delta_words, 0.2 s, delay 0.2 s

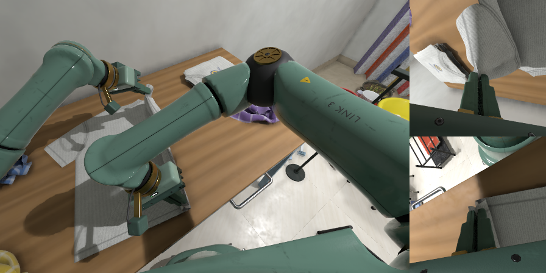R -62 437 110, 42 90 -7, -86 37 -36, 3. L -194 356 430, 40 76 51, -91 36 19, 3. Base. Head -10 55. Camera 1279, 0 82 57, 100 0 0

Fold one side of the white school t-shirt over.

R left 13 down 9 near 6 close 3 L left 41 down 34 near 18 tipaway 0 close 3 B500500500
